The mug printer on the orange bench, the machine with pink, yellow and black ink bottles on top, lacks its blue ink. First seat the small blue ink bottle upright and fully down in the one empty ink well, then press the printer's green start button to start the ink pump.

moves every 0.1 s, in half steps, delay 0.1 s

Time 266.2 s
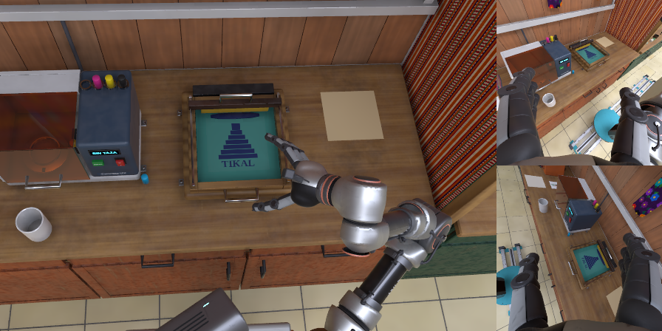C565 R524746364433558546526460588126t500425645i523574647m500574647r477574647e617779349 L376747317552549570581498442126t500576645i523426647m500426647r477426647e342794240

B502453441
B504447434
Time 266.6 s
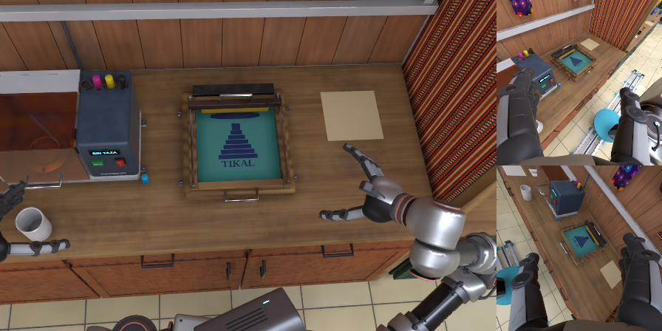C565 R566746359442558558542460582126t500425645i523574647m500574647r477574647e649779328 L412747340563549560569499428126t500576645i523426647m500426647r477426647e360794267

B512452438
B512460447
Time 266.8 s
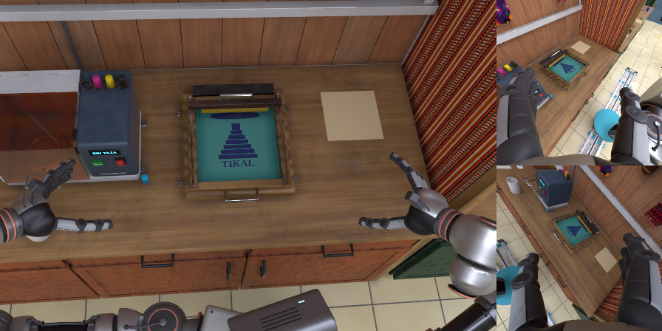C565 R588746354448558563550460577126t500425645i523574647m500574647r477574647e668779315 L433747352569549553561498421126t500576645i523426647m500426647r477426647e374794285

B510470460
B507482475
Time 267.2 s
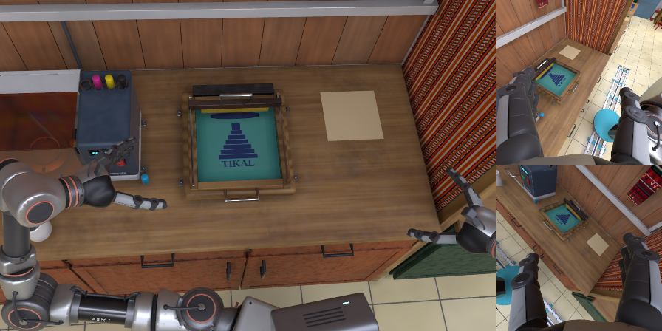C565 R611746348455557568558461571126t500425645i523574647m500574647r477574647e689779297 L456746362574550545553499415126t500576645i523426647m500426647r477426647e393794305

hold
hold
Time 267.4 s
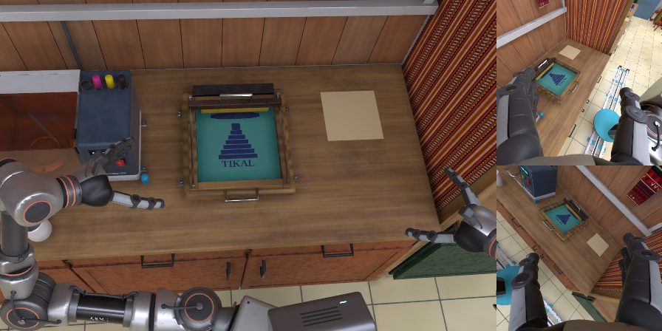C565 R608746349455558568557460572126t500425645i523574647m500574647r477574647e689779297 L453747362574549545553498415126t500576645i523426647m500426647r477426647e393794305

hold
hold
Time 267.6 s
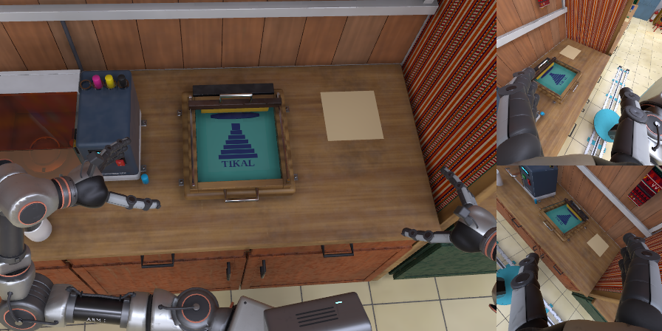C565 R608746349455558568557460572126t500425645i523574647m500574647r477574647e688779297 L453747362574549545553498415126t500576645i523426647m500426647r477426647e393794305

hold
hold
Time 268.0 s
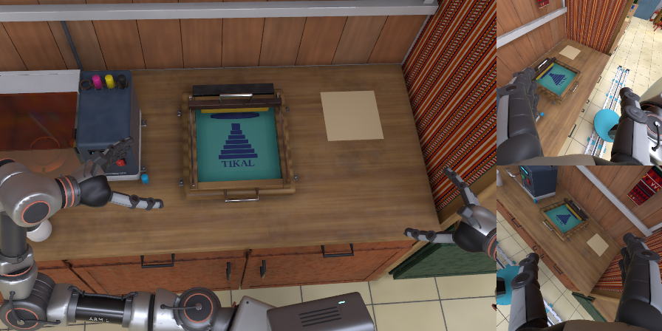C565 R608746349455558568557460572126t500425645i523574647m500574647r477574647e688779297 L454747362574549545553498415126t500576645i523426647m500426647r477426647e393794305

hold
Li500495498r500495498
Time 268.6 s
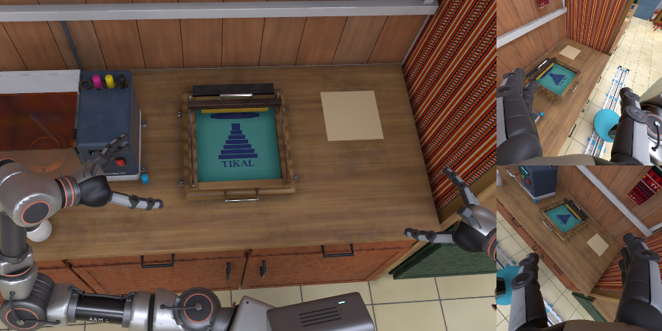C565 R609746349455558568558460572126t500425645i523574647m500574647r477574647e688779297 L454747362574549545553498415126t500576645i523412640m500426647r477412640e393794305

Li500489491r500489491
hold
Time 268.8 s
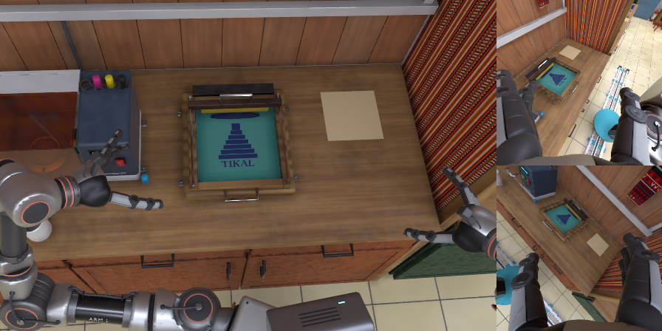C565 R609746349455558568558460572126t500425645i523574647m500574647r477574647e688779297 L454747362574549545553498415126t500576645i523400632m500426647r477400632e393794305

Li500496497r500496497
L498504501500498500500t500496500i500497497m500504500r500497497
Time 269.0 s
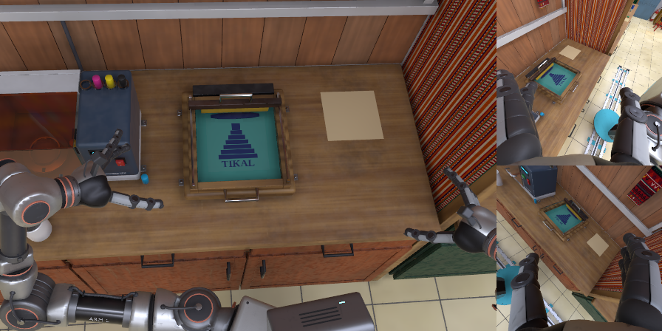C565 R609746349455558568558460572126t500425645i523574647m500574647r477574647e688779297 L454747362574549545553498415126t500576645i523401632m500426647r477401632e393794305

L499522508497488500500t500491500m500509500
L498542517496480501500t500488500m500512500
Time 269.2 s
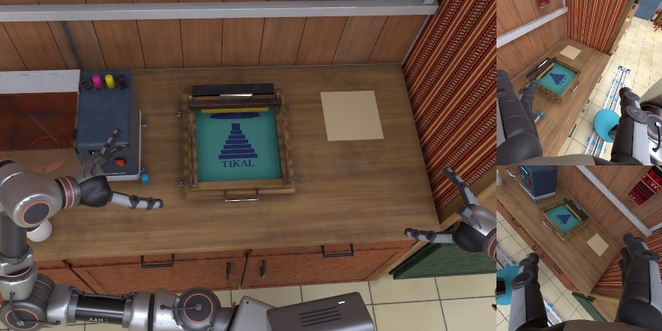C565 R609746349455558568558460572126t500425645i523574647m500574647r477574647e688779297 L454748362574549546554498416126t500574645i523399630m500428647r477399630e393794304

L496558524494472502500t500489500i500499499m500511500r500499499
L494566528491466502500t500491500m500511500
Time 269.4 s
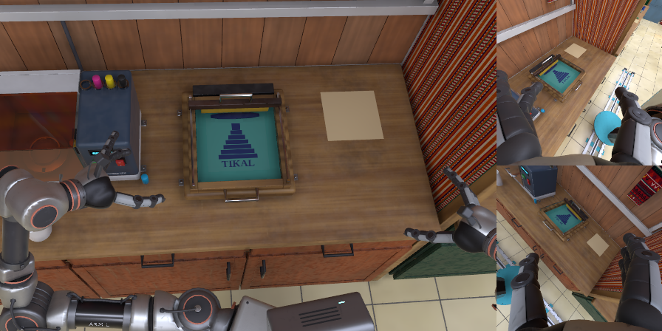C565 R609746349455558568558460572126t500425645i523574647m500574647r477574647e688779297 L453753365569551552561497421112t500566645i523398630m500436647r477398630e393796300

L495570529490464503500t500493500m500511500
L495570529491464502500t500494500m500511500
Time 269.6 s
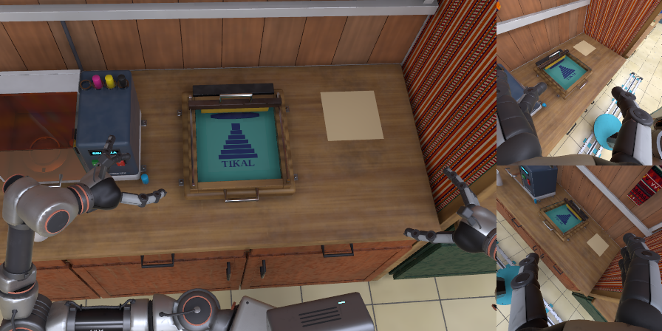C565 R609746349455558568557460572126t500425645i523574647m500574647r477574647e688779297 L453761368561553559571494430101t500561646i523398629m500442647r477398629e393798294

L495570529491464502500t500494500m500511500
L495572529491464502500t500493499m500511500
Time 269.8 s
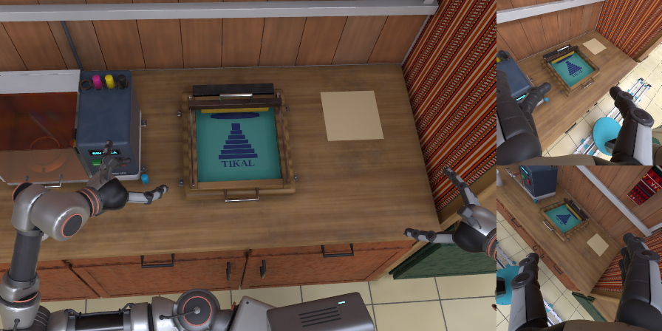C565 R609746349455558568558460572126t500425645i523574647m500574647r477574647e688779297 L452769372553555565580493441092t500558646i523398629m500449647r477398629e393799288

L495572532491464502500t500492499m500511500
L495570532491464502500t500492499m500512500
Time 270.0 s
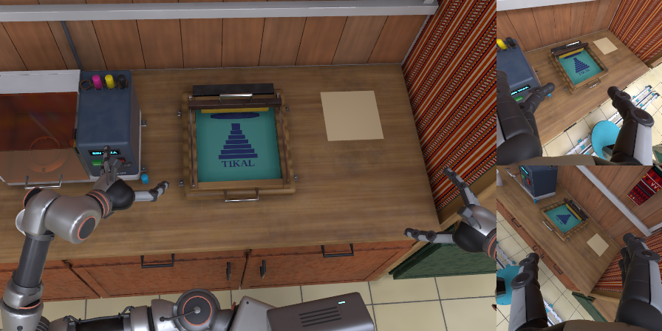C565 R609746349455558568558460572126t500425645i523574647m500574647r477574647e688779297 L451777375544558569587491452081t500554645i523398629m500455647r477398629e394799283

L496570531490464503500t500492500m500512500
L496570531490464503500t500491500m500511500
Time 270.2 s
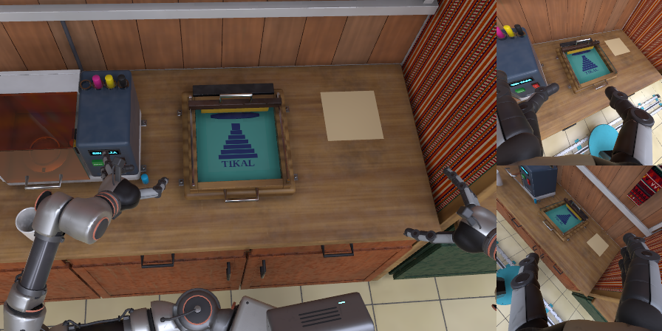C565 R609746349455558568558460572126t500425645i523574647m500574647r477574647e688779297 L451784379534560572593490465071t500550645i523398629m500462647r477398629e395797279

L496570531491464502500t500491500m500505500
L496572531491464502500t500491500m500504500
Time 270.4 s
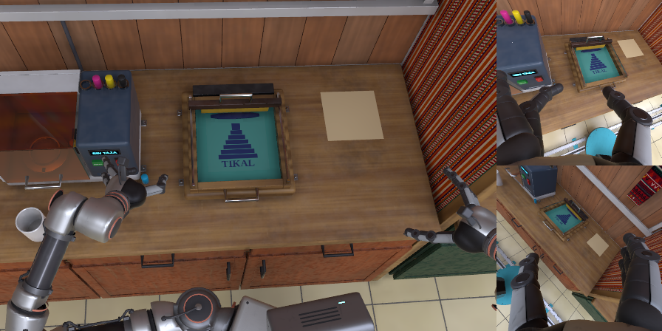C565 R609746349455558568558460572126t500425645i523574647m500574647r477574647e688779297 L450792382523564573597490478060t500546645i523398629m500468647r477398629e396793277

L495572532491464502500t500490500
L496570534492464503500t500488500
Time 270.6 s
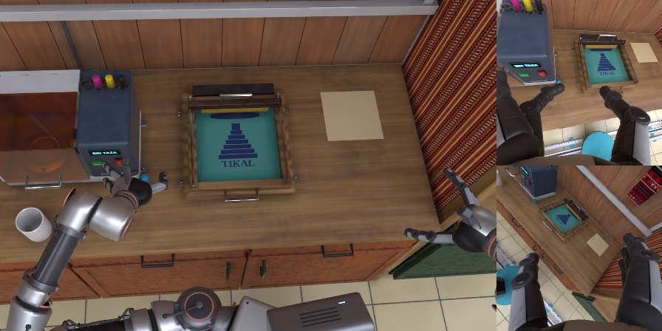C565 R609746348455558568558460572126t500425645i523574647m500574647r477574647e688779297 L449800386513566574599490491054t500541645i523398629m500470647r477398629e396788277

L496570534492464503500t500496499i500501501m500508498r500501501
L496570534490464503500t500488497i500504504m500521493r500504504
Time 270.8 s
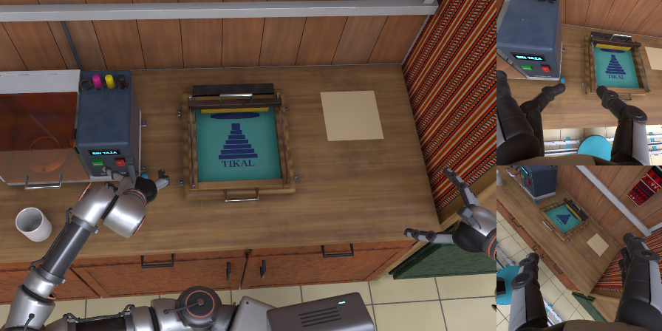C565 R609746348455558568558460571126t500425645i523574647m500574647r477574647e688779297 L449808389503568573599490505047t500535645i523398629m500471647r477398629e397783281

L496570534490464503500t500497500i500499500m500499500r500499500
L496572534491464502500
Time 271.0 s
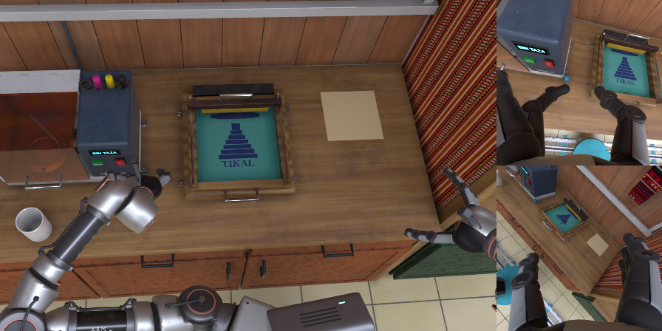C565 R609746348455558568558460571126t500425645i523574647m500574647r477574647e688779297 L448816393493571570598492518032t500531644i523399631m500482644r477399631e397778288

L496572534491462502500
L498572532491462502500
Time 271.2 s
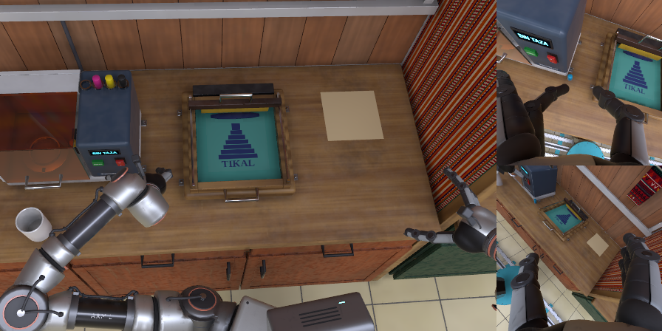C565 R609746349455558568558460572126t500425645i523574647m500574647r477574647e688779297 L447824397484573566595493532039t500531645i523399630m500474646r477399630e396777298

L498572532490464503500
L496572534490464503500r500498498
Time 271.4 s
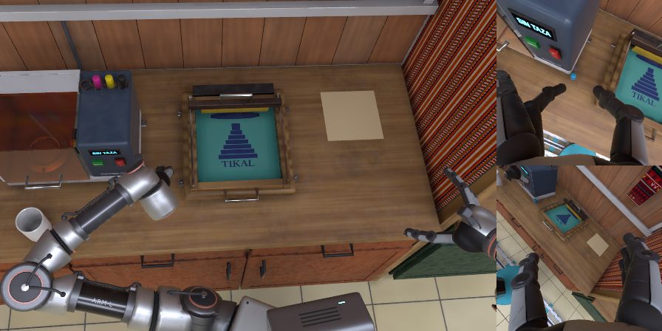C565 R609746349455558568558460572126t500425645i523574647m500574647r477574647e688779297 L447831400475575561589494545042t500531645i523399631m500471647r477399631e396780311

L496572534492462503500
L496574534492462503500
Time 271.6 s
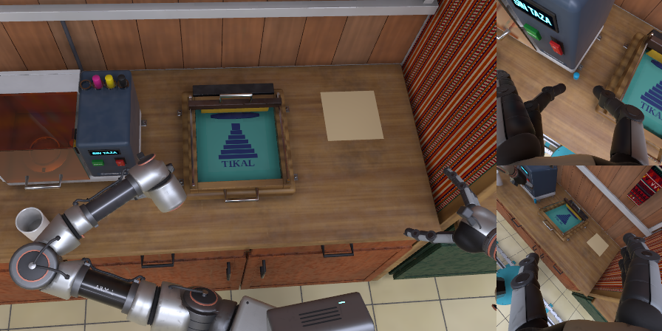C565 R609746349455558568558460572126t500425645i523574647m500574647r477574647e688779297 L446839404466577554583497556043t500531645i523399631m500471647r477399631e397786323

L498574532490464503500
L498574530490464503500
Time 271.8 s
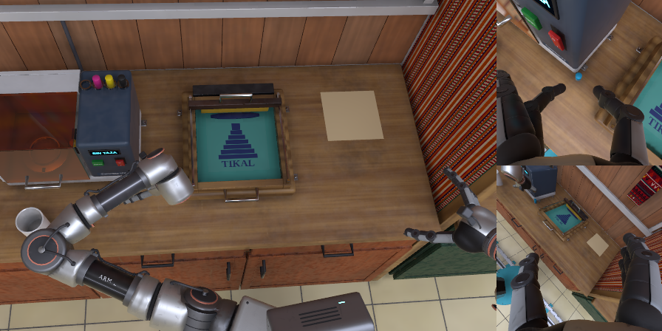C565 R609746349455558568558460572126t500425645i523574647m500574647r477574647e688779297 L445847407459579546574499567043t500531645i523399631m500471647r477399631e398796333

L498572527491466502500
L499566524492468503500
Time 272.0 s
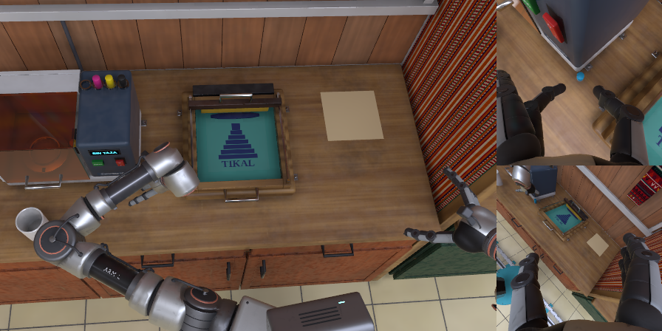C565 R609746349455558568558460572126t500425645i523574647m500574647r477574647e688779297 L445855410453580538565502576043t500531645i523399631m500471647r477399631e402806341

L499556518492472503500
L501542514494480502500
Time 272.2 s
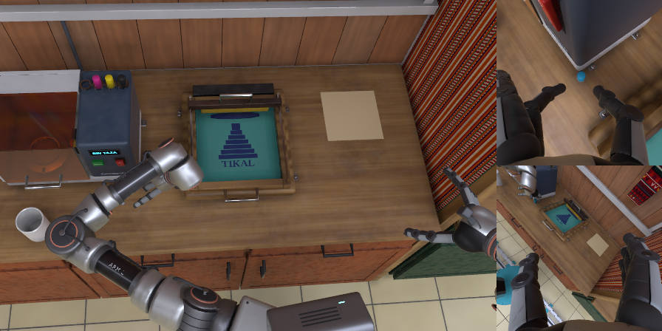C565 R609746349455558568558460572126t500425645i523574647m500574647r477574647e688779297 L445862412449581530556505583043t500531645i523399631m500471647r477399631e405814347

L501524507498490501500
L500508500500496500500
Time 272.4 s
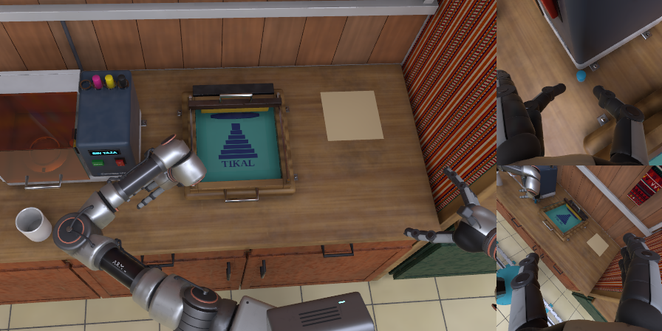C565 R609746349455558568558460572126t500425645i523574647m500574647r477574647e688779297 L445866414446581525550507586043t500531645i523399631m500471647r477399631e408819350

hold
L500498500
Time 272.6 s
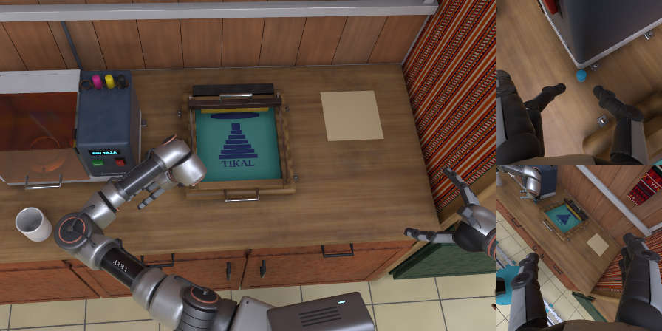C565 R609746349455558568558460572126t500425645i523574647m500574647r477574647e688779297 L444867413446581524549507587043t500531645i523399631m500471647r477399631e408820350

hold
hold
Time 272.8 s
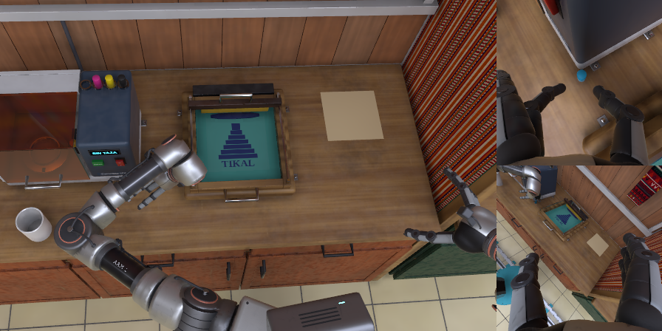C565 R609746348455558568558460572126t500425645i523574647m500574647r477574647e688779297 L444867413446581524549507587043t500531645i523399631m500471647r477399631e408820350

L500500503
hold
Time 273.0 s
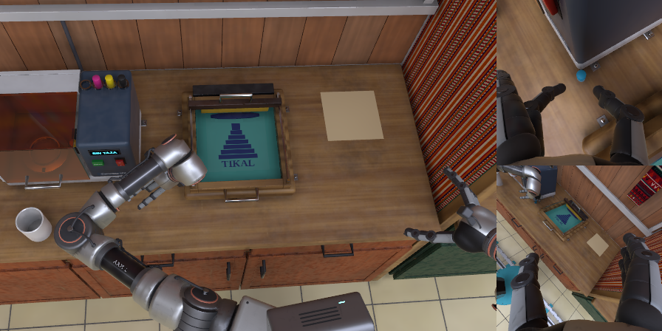C565 R609746349455558568558460572126t500425645i523574647m500574647r477574647e688779297 L445867414446581524549507587043t500531645i523399631m500471647r477399631e408820350

hold
L498502501t500499500m500501500r500498498
L489516506t500495500m500505500
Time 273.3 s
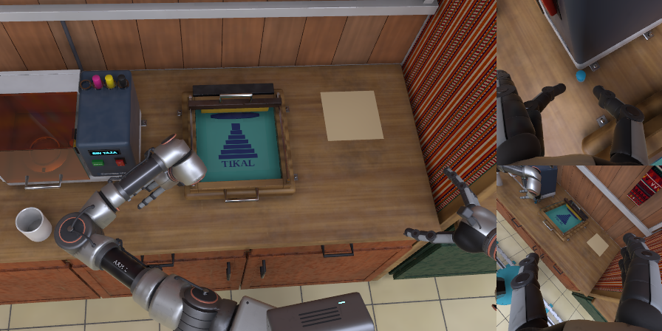C565 R609746349455558568558460572126t500425645i523574647m500574647r477574647e688779297 L444867414446581524549507587043t500531645i523399631m500471647r477399631e408820351

L480532510
L477540513t500499500m500502500r500498498
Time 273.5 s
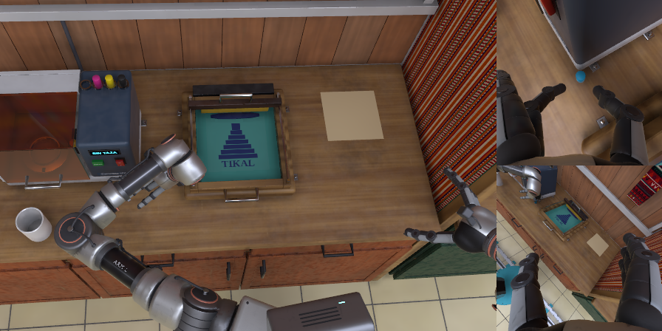C565 R609746349455558568558460572126t500425645i523574647m500574647r477574647e688779297 L444868414446581524549507587041t500530645i523399631m500472647r477399631e408820350

L477540513t500495499i500500499m500507498r500499499
L481534512t500498500i500498498m500501500r500498498
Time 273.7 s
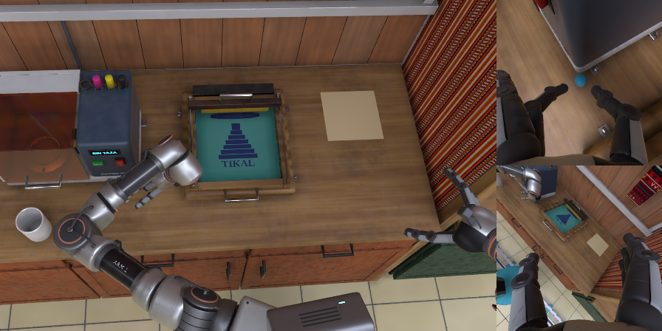C565 R609746349455558568558460572126t500425645i523574647m500574647r477574647e688779297 L441872416446581524549507587035t500528645i523399631m500475647r477400631e408820349

L486526508t500495499i500499499m500507499r500498498
L489520506t500499500m500498501r500496496
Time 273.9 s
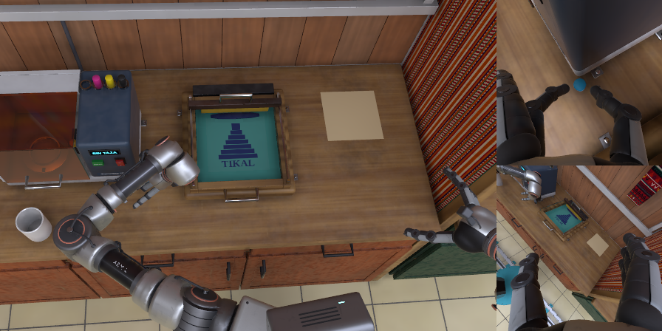C565 R609746349455558568558460572126t500425645i523574647m500574647r477574647e688779297 L439876417446581524549507587031t500526645i523401632m500478646r477400632e407820349

L491516505i500496496
Lr500496496
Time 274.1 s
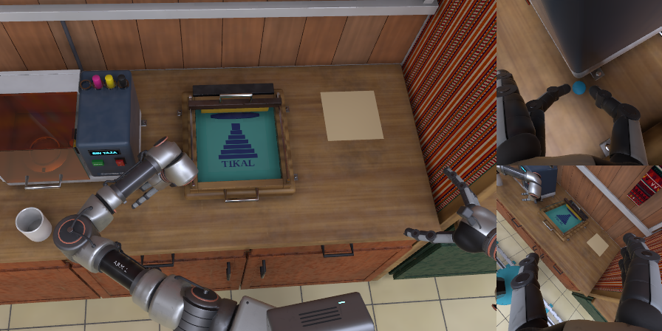C565 R609746349455558568558460572126t500425645i523574647m500574647r477574647e688779297 L438879418446581524549507587028t500525644i523401632m500479646r477401632e407821349

hold
L500500500t500498500i500497497m500503500r500497497
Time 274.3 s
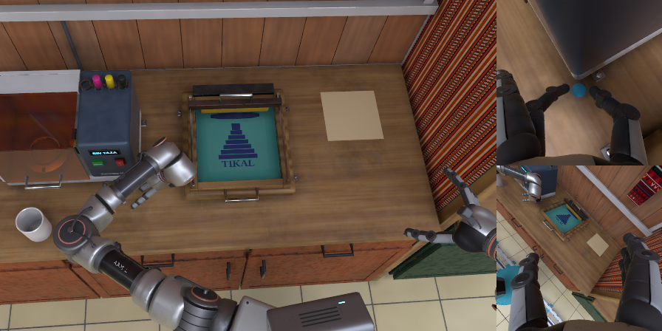C565 R609746349455558568558460572126t500425645i523574647m500574647r477574647e688779297 L437880418446581524549507587030t500525644i523400632m500477647r477400632e407821348

Lt500496500m500505500
hold
Lt500496500i500497497m500505500
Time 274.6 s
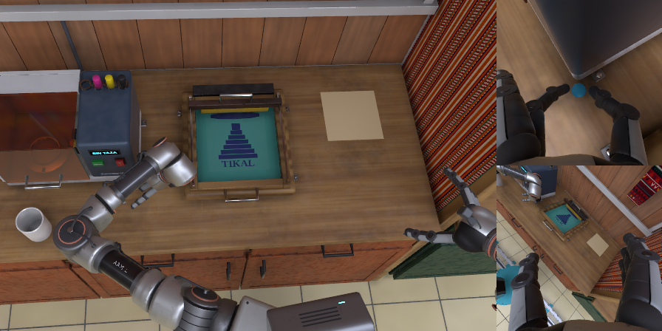C565 R609746349455558568558460572126t500425645i523574647m500574647r477574647e688779297 L437880418446581524549507587027t500524644i523400632m500478647r477401632e407821348

Lt500496500m500505500
Lt500496500m500505500
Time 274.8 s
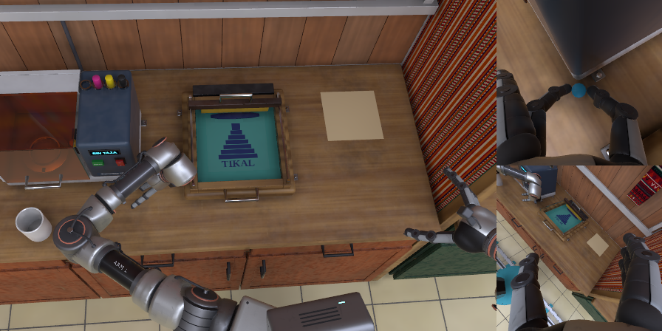C565 R609746349455558568558460572126t500425645i523574647m500574647r477574647e688779297 L437880418446581524549507587023t500521644i523401632m500481647r477401632e407821348

Lm500502500
Lt500496499i500497497m500508497r500497497
Lt500491497i500501500m500516493r500501500
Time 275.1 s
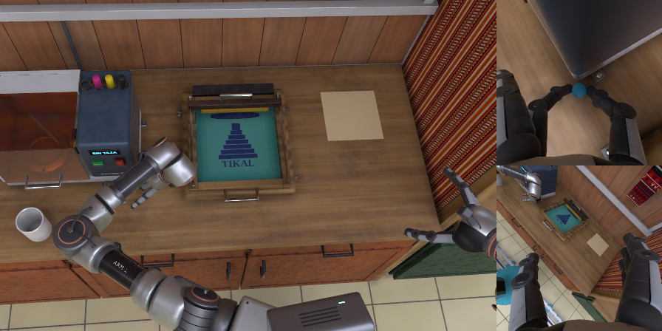C565 R609746349455558568558460572126t500425645i523574647m500574647r477574647e688779297 L437880418446581524549507587019t500519645i523401632m500483647r477401632e407821348

Lt500487494i500503503m500523489r500503503
L500498500t500486494i500505504m500521490r500505504
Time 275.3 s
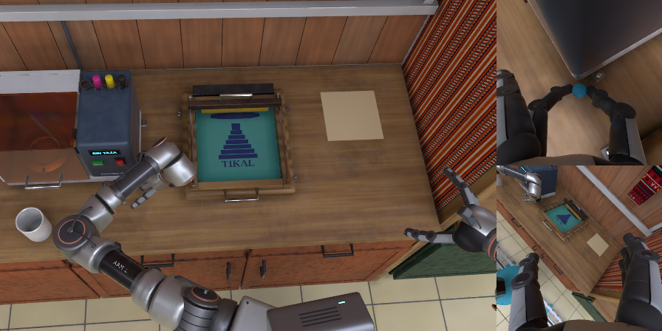C565 R609746349455558568558460572126t500425645i523574647m500574647r477574647e688779297 L437880418446581524549507587017t500519645i523402633m500484646r477402633e407821348

L503488498t500485494i500505503m500521491r500505503
L506476495i500505503r500505503
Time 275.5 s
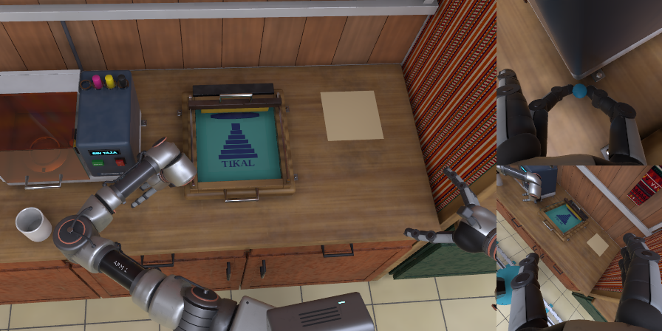C565 R609746349455558568558460572126t500425645i523574647m500574647r477574647e688779297 L437880418446581524549507587016t500519644i523405636m500485646r477405636e407821348

L514466492t500486495i500505503r500505503
L521462488i500507504r500507504
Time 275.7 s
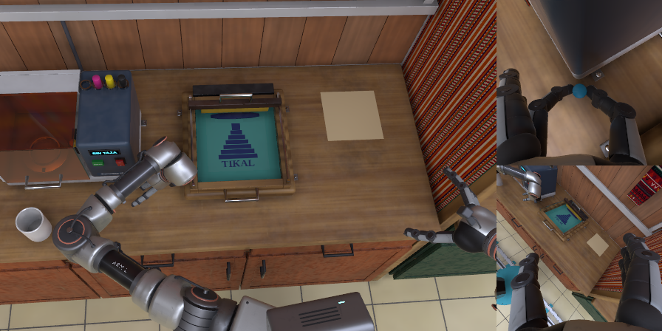C565 R609746349455558568558460572126t500425645i523574647m500574647r477574647e688779297 L438877418446581524549507587016t500518644i523409638m500485646r477409638e407820348

L529456485
L529456485i500507504r500507504
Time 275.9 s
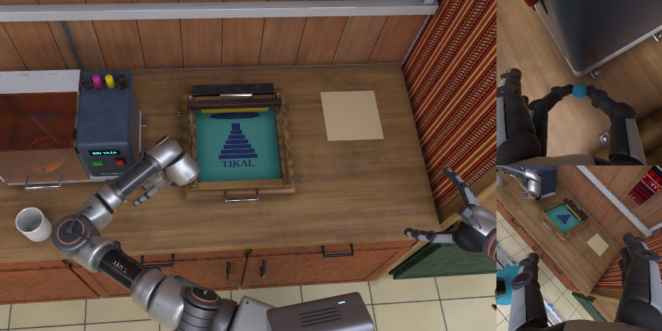C565 R609746349455558568558460572126t500425645i523574647m500574647r477574647e688779297 L440873416446581524549507587016t500518644i523412640m500485646r477412640e407820349

L518472491i500506503r500506503
hold
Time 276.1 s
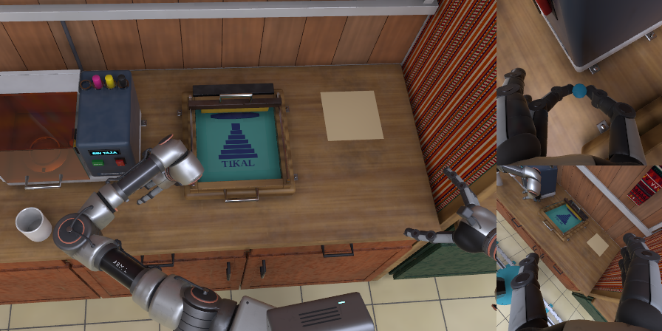C565 R609746349455558568558460572126t500425645i523574647m500574647r477574647e688779297 L443868415446581525549506587016t500518644i523416642m500485646r477416642e408819350

L500500500
Li500503501r500503501
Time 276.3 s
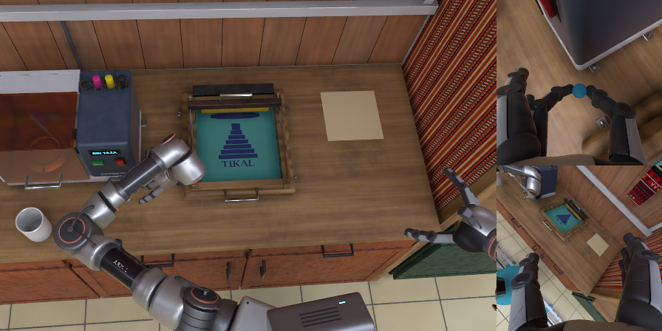C565 R609746349455558568558460572126t500425645i523574647m500574647r477574647e688779297 L444867414446581524549507587016t500518644i523419644m500485646r477419644e408820350

L500496500
L501476504
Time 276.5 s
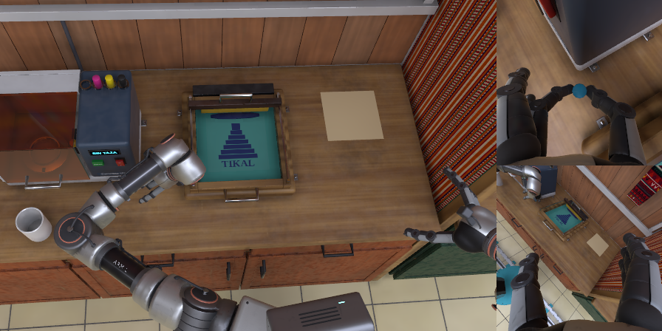C565 R609746349455558568558460572126t500425645i523574647m500574647r477574647e688779297 L444867414446581524549507587016t500518644i523420644m500485646r477420644e408820350

L500454510
L498440514
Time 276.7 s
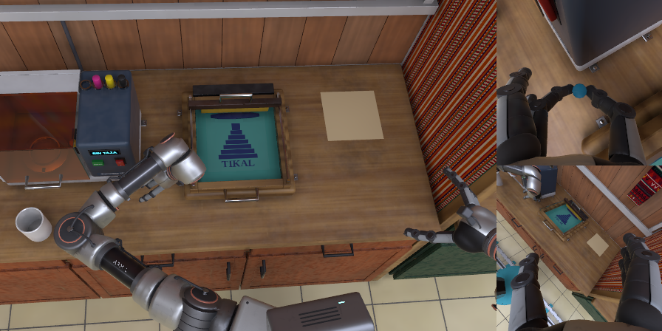C565 R609746349455558568558460572126t500425645i523574647m500574647r477574647e688779297 L444865415446581524549507587016t500518644i523422645m500485646r477422645e408819351

L498434517e503468513
L500432516e501450514
